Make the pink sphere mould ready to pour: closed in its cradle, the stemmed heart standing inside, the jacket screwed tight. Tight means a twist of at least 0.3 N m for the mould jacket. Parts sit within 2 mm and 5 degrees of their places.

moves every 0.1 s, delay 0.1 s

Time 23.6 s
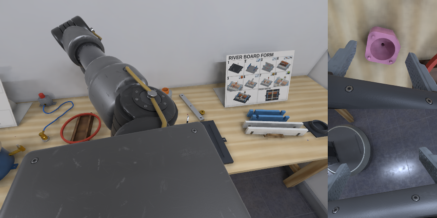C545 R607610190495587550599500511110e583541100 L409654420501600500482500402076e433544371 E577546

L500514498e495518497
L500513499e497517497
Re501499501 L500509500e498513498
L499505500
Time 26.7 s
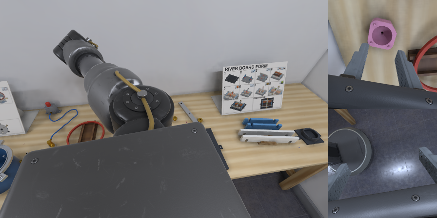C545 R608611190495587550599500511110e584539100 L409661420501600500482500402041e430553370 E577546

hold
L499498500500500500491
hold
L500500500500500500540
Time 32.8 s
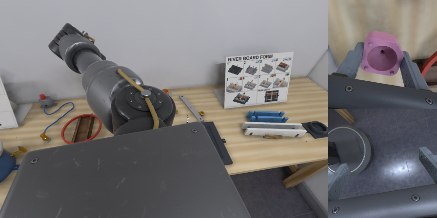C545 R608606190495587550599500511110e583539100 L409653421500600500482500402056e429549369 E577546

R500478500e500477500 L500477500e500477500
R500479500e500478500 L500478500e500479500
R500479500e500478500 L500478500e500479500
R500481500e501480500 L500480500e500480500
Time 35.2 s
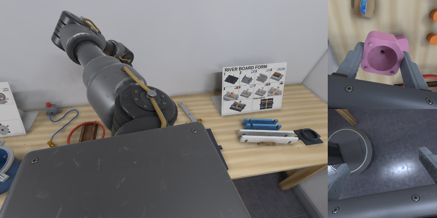C545 R607608190495587550599500511110e583539100 L452652416500600500482500402056e433542371 E577546

L544498494e512506509
L544500494
L543501494
L543500494
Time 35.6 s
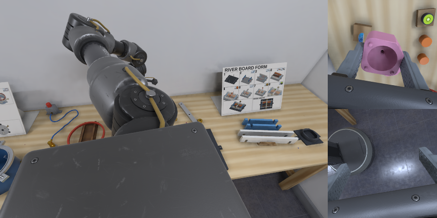C545 R607608190495587550599500511110e583539100 L468651414500600500482500402056e437544374 E577546

L544499494
L544499493
L544499493
L545499492
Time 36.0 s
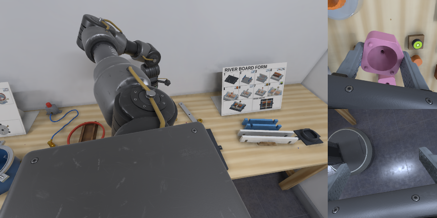C545 R607608190495587550599500511110e583539100 L485651411500600500482500402056e445546379 E577546

L546500492
L546500492500501500500
L545500493
L544500493
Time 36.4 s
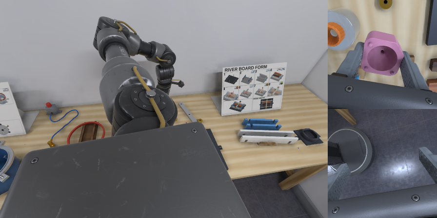C545 R607608190495587550599500511110e583539100 L502651408500600500481500402056e455548384 E577546

L544500492
L544500491
L544498490
L543498489
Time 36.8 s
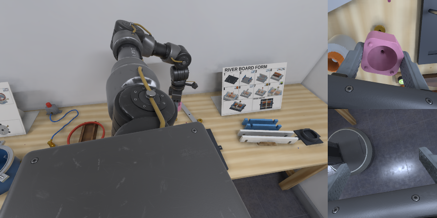C545 R607608190495587550599500511110e583539100 L519651405500600500481500402056e467552388 E577546

L542499489
L541499489500501500500
L540498489
L540498487e536502503
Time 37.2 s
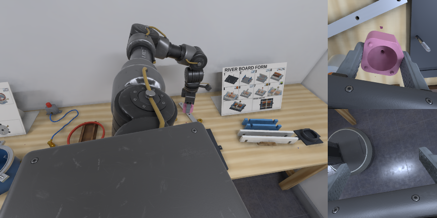C545 R607608190495587550599500511110e583539100 L535651401500600500481500402056e480555390 E577546

L540499485e538501501
L542499485e538502499
L541500483500501500500
L541501481500502500500
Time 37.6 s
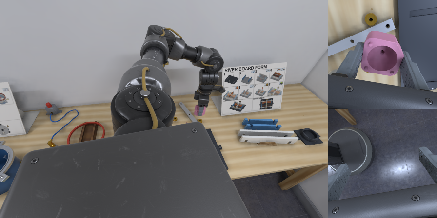C545 R607608190495587550599500511110e583539100 L550651396500600500480500402056e494556390 E577546

L540502478
L538502475
L537501472500501500500
L537499469
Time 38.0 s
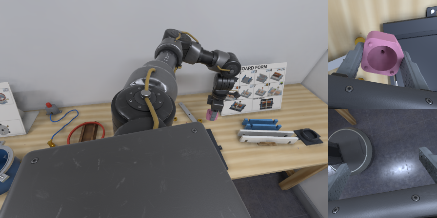C545 R607608190495587550599500511110e583539100 L565652388500600500479500402056e508559388 E577546

L537498468500502500500
L536498466
L535499465
L532500465500501500500e534501485
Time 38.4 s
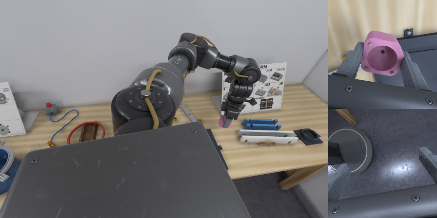C545 R607608190495587550599500511110e583539100 L579651375500600500477500403056e522560384 E577546

L531500466500502500500e534496484
L530499465e536492482
L529499463
L526500463500501500500
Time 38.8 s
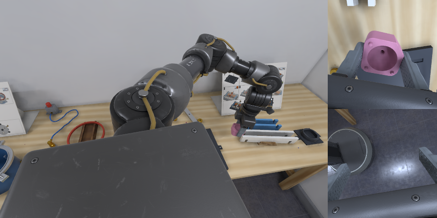C545 R607608190495587550599500511110e583539100 L591651362500600500475500403056e536560378 E577546

L523502463500502500500
L522502464500502499500
L522501464e527498479
L520500464500501500500e528494477
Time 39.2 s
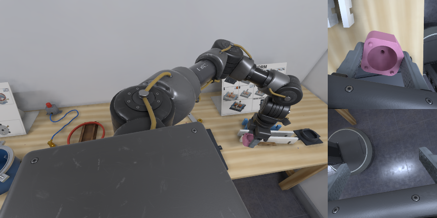C545 R607608190495587550599500511110e583539100 L600652348500600500473500404056e547561370 E577546

L519498463500502500500e528494476
L519498463500502500500e525499476
L519499463500502500500e523501475
L519498463e522501474
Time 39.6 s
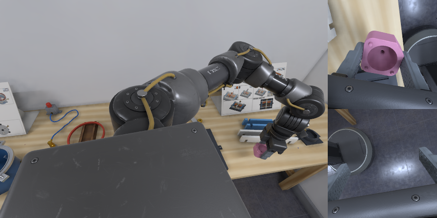C545 R607608190495587550599500511110e583539100 L608652334500600500471500404056e557559362 E577546

L517498461500502500500e524501471
L516499459e521502471
L517499457500502500500e523497467
L516500457e523493465
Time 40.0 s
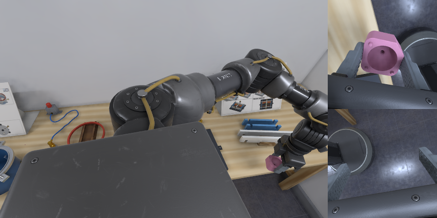C545 R607608190495587550599500511110e583539100 L614652319500600500470500405056e566560351 E577546

L516500457500502499500
L514499456
L512499457500502500500
L512499456e517495460
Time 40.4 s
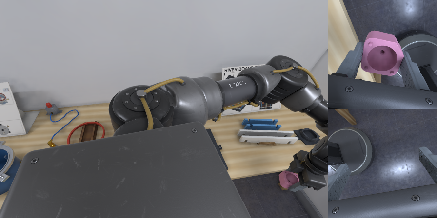C545 R607608190495587550599500511110e583539100 L620652303500600500468500405056e574559338 E577546

L511499454500502500500e518493457
L510498452e514494458
L507498453
L505499461500501500500
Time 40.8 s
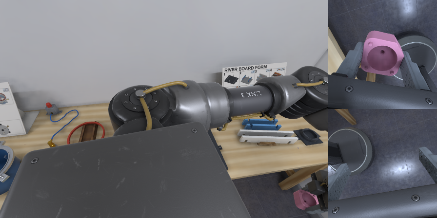C545 R607608190495587550599500511110e583539100 L624652286500600500466500406056e580557322 E577546

L503500472
L502500486
L501500495
hold
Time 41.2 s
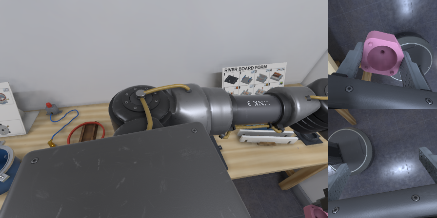C545 R607608190495587550599500511110e583539100 L626651276500600500465500406056e583558312 E577546

hold
hold
E492501
E474501
E445502
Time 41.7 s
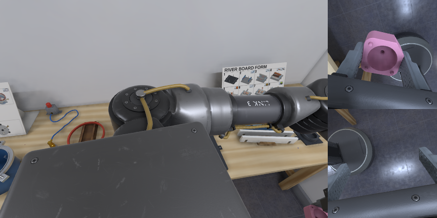C545 R608608190494587550599500512110e584539101 L625652276500600500465500406056e583558312 E577546

E414503
E384504
E359504
E342505
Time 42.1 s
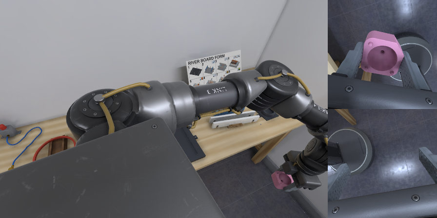C546 R615608223480587546592500540110e617539130 L607651311500600500493500400056e556558332 E561546

E332505
E331505
E339505
E357505
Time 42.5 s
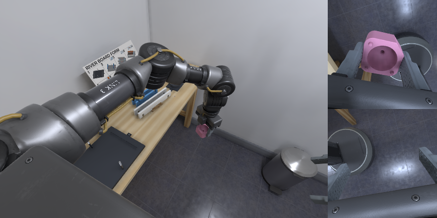C547 R595607297456587524548500588110e654539225 L535651361500600500557500418056e481558346 E522548

E381504
E412503
E445502
hold
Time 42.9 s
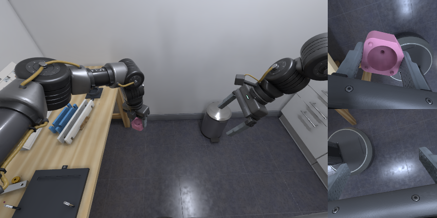C548 R548607337450587498495500600110e635538306 L463651361500600500591500459056e425558321 E491549

hold
hold
hold
hold
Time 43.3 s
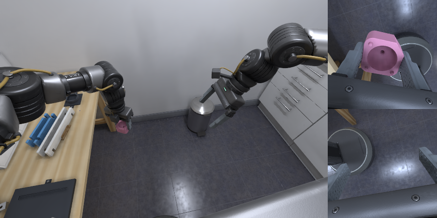C548 R537607341450587493486500599110e627538319 L451651357500600500595500468056e416557313 E486549

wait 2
B504500502
B510500506
B519500511
B528500516
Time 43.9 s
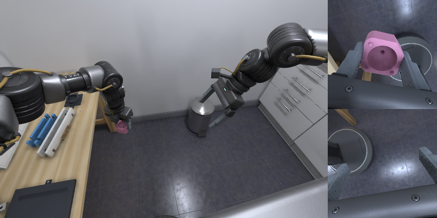C548 R537607342450586493486499599110e627538321 L450650357499600500595501468056e416558314 E486549

B537501521
R498501503 B544501526
L498501501 B550501529
R498500500 B557502531
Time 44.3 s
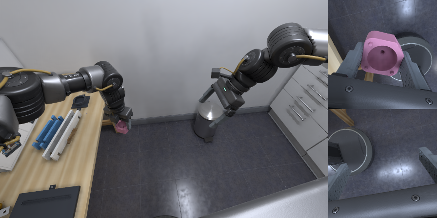C548 R537607341450586493486500599110e627538320 L450651357499600500595500468056e416557313 E486549

B562502536
B567502538
B570502539
B573503542
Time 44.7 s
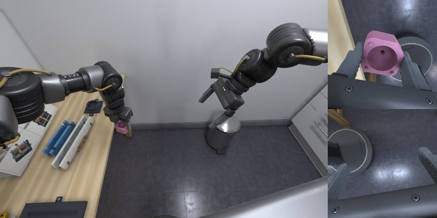C548 R537607341450586493486500599110e627538320 L450650357500600500595500468056e416557313 E486549

L499500500 B574503542
B574503542
R499499499 B574503541
B572503541
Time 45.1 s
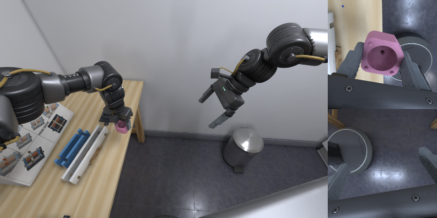C548 R537607341450586493486500599110e627538320 L450651357500600500595500468056e416557313 E486549

B570503538
B565502537
B560502533
B555502531
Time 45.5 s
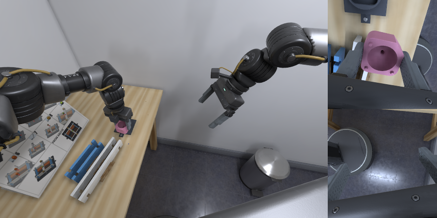C549 R537607341450587493486500599110e627538319 L450651356500600499595500468056e416557312 E486549

B549502528
B541501523
B533501517
R502498497 L502498498 B526501514
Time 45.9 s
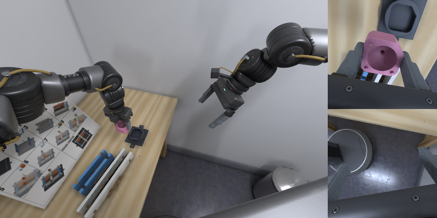C549 R537607341451587493486500599110e628538319 L450651356500600499595500468056e416557312 E486549

B517501510
B508500504
R501499497
hold
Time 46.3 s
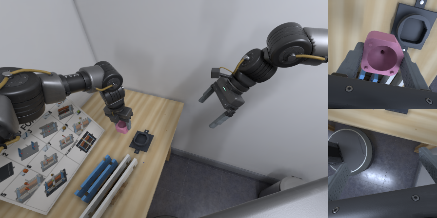C549 R537607341450587493486500599110e628538319 L451651356500600499595500468056e417557312 E486549

hold
hold
L499500501
hold
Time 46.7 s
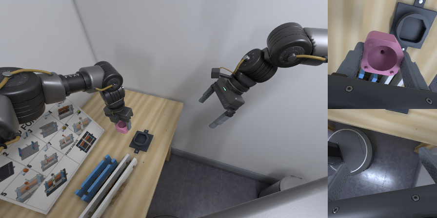C548 R537607341450586493486500599110e627538320 L450651357500600500595500468056e416558313 E486549

hold
hold
hold
hold
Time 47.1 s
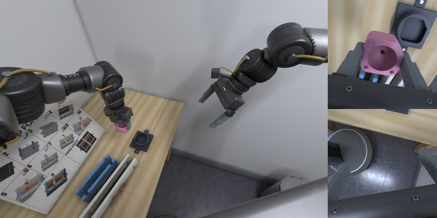C548 R537607341450587493486500599110e627538320 L451651357500600500595500468056e416557313 E486549

hold
R500504500e500504500 L500504500e500504500
R500511499e500511500 L500511500e500511500
R500520499e500520500 L500520499e500520500
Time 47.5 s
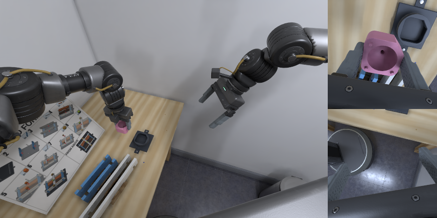C548 R537607341450587493486500599110e627538319 L451651357500600500595500468056e416557313 E486549

R500526500e500526500 L500526500e500526500
R500529501e500527501 L500528500e500528500
R500527501e500525501 L500527500e501526500
R500520500e500520500 L500520500e500520500
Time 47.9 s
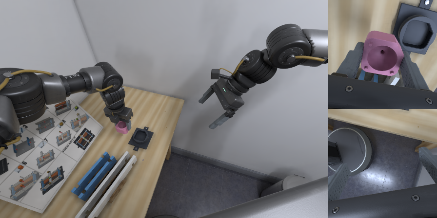C548 R537608341450587493486500599110e627539320 L451652357500600500595500468056e416558313 E486549

R500511499e500515499 L500511500e499513500
hold
hold
hold
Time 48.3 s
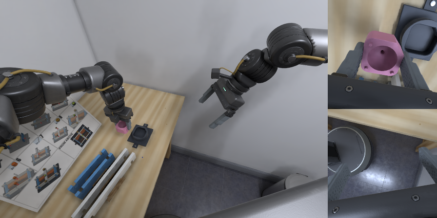C548 R537607341450586493486500599110e627538319 L451650357500600500595500468056e416557313 E486549

hold
hold
L505500499
L511500499
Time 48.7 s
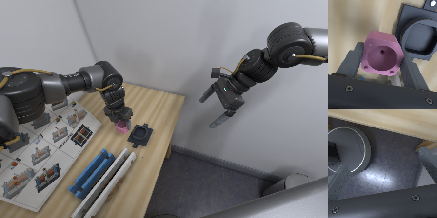C548 R537607341450587493486500599110e627538320 L451651357500600500595500468056e416558313 E486549

L518500499
L521501499
L524502499
L523503499
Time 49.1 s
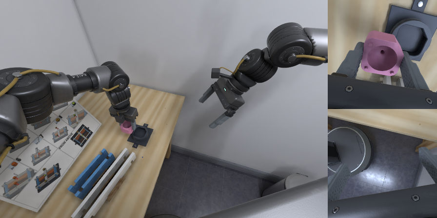C548 R537607341450587493486500599110e627538320 L457651357500600500595500468056e421558314 E486549

L521504499500499500500
L519505499
L517507499
L516509499
